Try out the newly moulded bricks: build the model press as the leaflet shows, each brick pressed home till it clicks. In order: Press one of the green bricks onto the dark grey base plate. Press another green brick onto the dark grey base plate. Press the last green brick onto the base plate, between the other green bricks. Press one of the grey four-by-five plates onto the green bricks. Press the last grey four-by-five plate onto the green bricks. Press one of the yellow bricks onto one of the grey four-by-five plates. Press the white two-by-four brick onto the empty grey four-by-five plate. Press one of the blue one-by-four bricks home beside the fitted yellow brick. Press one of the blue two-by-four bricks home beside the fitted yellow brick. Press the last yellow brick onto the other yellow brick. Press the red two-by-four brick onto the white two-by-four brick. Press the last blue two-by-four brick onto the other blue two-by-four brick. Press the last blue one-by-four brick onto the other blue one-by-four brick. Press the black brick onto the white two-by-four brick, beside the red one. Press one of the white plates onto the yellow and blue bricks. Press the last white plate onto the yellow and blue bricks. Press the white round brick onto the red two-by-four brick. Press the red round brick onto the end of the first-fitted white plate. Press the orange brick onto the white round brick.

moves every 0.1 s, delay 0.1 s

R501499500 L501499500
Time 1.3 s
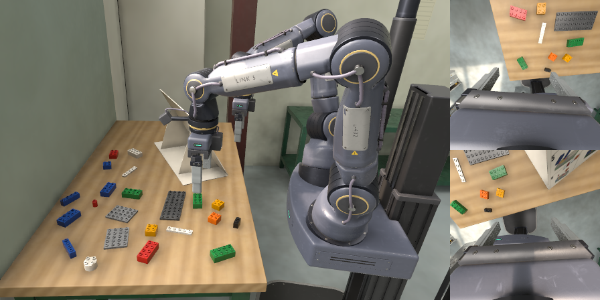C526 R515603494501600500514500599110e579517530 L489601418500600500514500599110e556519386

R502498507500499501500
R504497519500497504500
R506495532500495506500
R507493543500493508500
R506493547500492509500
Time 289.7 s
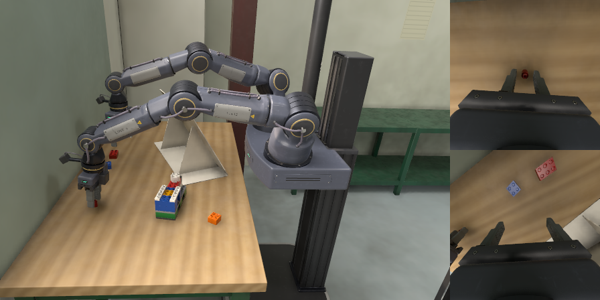C526 R403631533501600500533500594091e477549544 L396658466488599501509500600035e474565464

hold
hold
L501499501500500500465
hold
hold
hold
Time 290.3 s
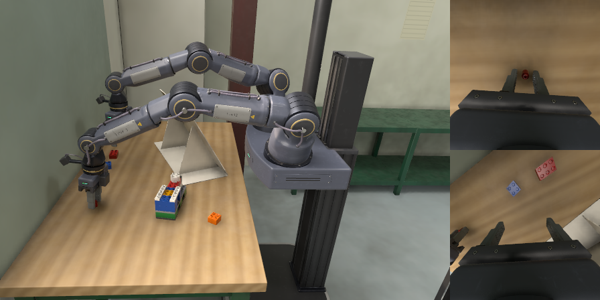C526 R403631533501600500533500594091e477549544 L396659466489599502509499600018e474566463

hold
hold
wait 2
L504489500
L506479499
L510469498499500501500
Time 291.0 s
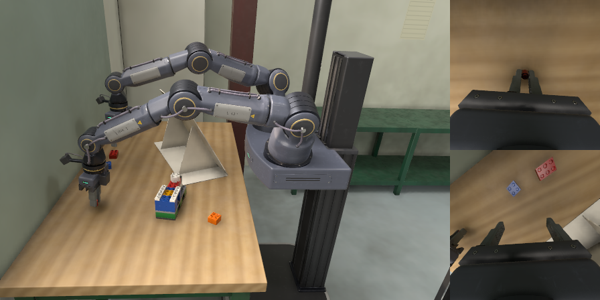C526 R403631533501600500533500594091e477549544 L397656466488599502509499600014e474565463

L516468497
L525468496
L534473493
L541475492500501500500
L544478491
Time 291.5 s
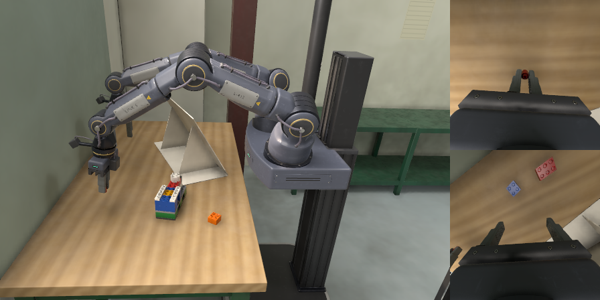C526 R403631533501600500533500594091e477549544 L409642464487599501509500600014e481543460

L544482491
L545486491
L548492491
L551497490500501499500
L552498490
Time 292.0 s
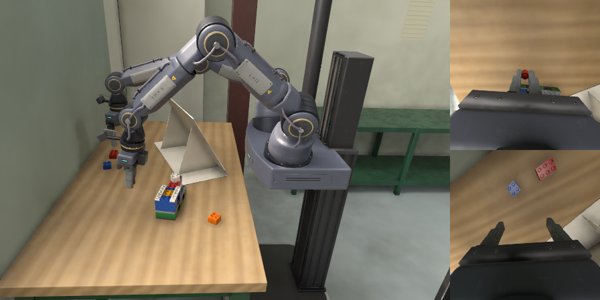C526 R403631533501600500533500594091e477549544 L432635459487599501510500600014e494522455

L550497490
L538497492
L525499495
L513505497
L505511498
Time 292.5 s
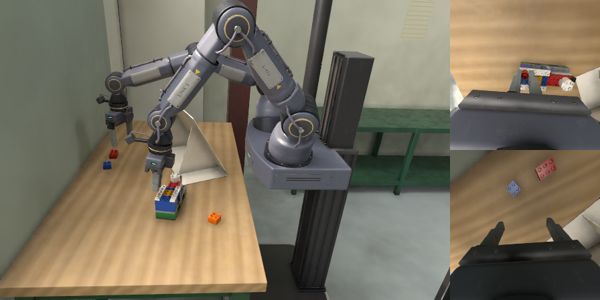C526 R403631533501600500533500594091e477549544 L452635456488599501511500599014e505513451

L502509499
hold
hold
hold
hold
L500500499
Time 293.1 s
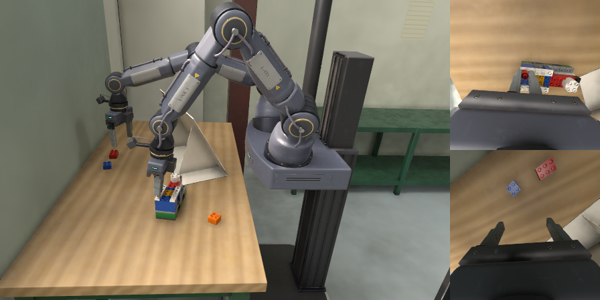C526 R403631533501600500533500594091e477549544 L452637455488599501511500599014e503514451

hold
L500500499
L500500500
hold
L501500501
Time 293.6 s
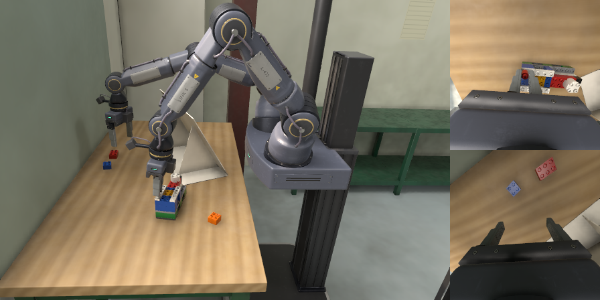C526 R403631533501600500533500594091e477549544 L452638455488599501511500599014e503514451

L501500501
hold
L501500500
L501501500
hold
hold
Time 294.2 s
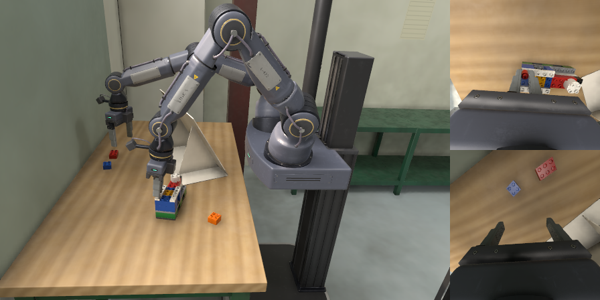C526 R403631533501600500533500594091e477549544 L452639455488599501511500599014e502515451

L501500500
hold
L501501500
hold
hold
L501500500
hold
hold
L501499500
L500500499
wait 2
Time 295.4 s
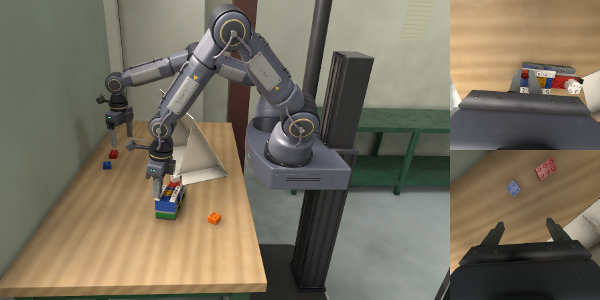C526 R403631533501600500533500594091e477549544 L452639454488599501511500599014e502515450

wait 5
L501501500
L501502500
L501503500
L501503500
L501503500
L501503500
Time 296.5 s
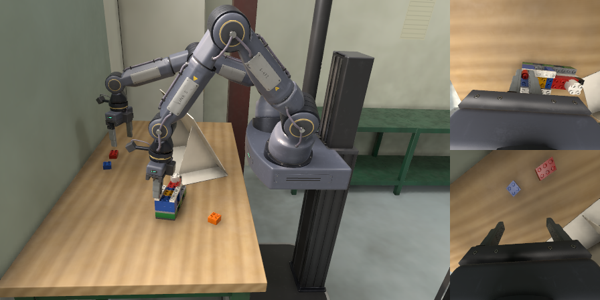C526 R403631533501600500533500594091e477549544 L452640454488599501511500599014e502516450

L501503500
L501504500
hold
L501505500
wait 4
L501500500
L501500500500500500516
hold
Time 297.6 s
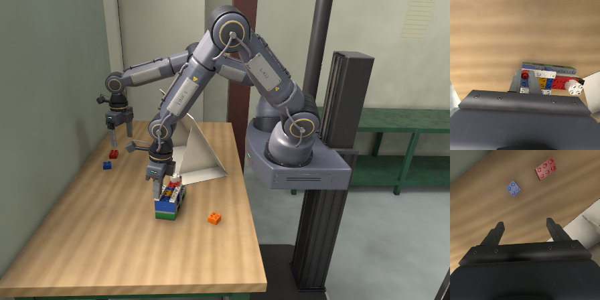C526 R403631533501600500533500594091e477549544 L452640454488599501511500599014e502516450

hold
hold
L501498501
L501494501
L501488501
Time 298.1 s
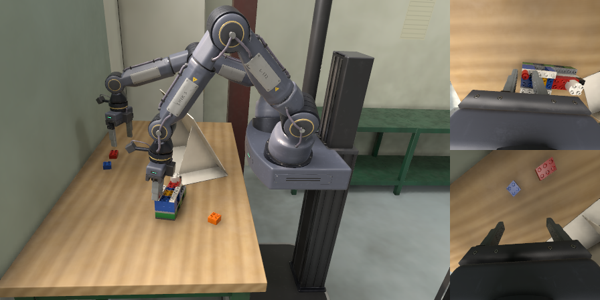C526 R403631533501600500533500594091e477549544 L452640454488599501511500599030e502515450

L501482501
L501480501
L500486501
hold
hold
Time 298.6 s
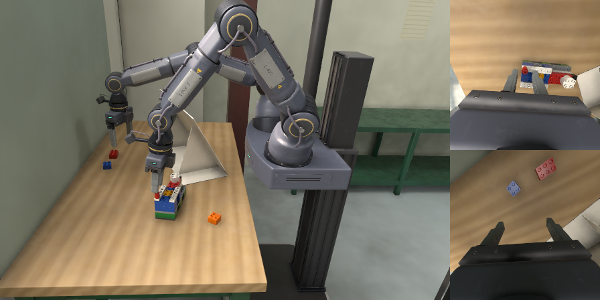C526 R403631533501600500533500594091e477549544 L452633454488599501511500599030e506512450

hold
hold
hold
L512500499500503499500
L524500498499505498505
L536501498499508498500
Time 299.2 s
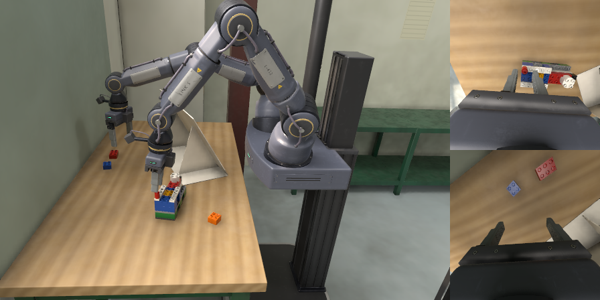C526 R403631533501600500533500594091e477549544 L453633454489599502512500599030e507511450

L542502500499510497500
L545504499499510496500
L544505497499510496505
L542507496499510497500
L540509497499509497504
